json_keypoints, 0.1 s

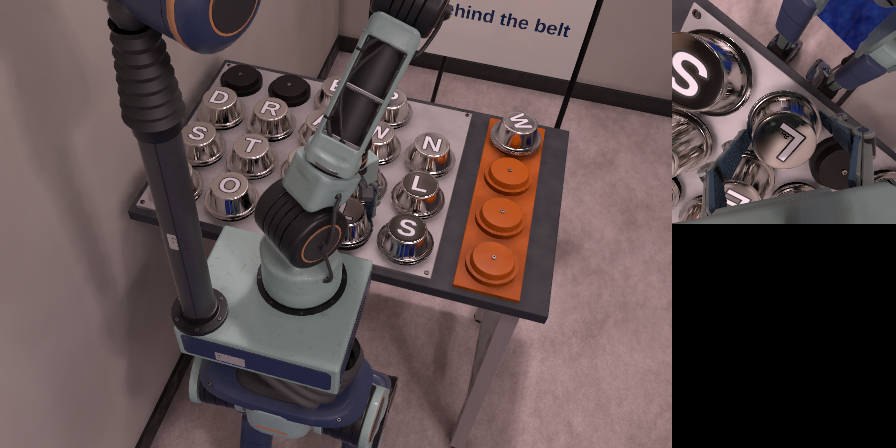R 289 -10 23, -4 0 -100, -78 62 3, 115. Base. Camera -604 -212 1127, 62 15 -77, 27 -96 3
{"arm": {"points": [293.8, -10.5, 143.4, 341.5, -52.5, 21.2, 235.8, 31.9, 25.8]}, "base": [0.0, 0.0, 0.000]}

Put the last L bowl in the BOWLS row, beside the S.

{"arm": {"points": [293.7, -10.4, 139.8, 338.6, -50.4, 17.9, 239.0, 29.3, 21.9]}, "base": [-0.2, 0.0, 0.000]}
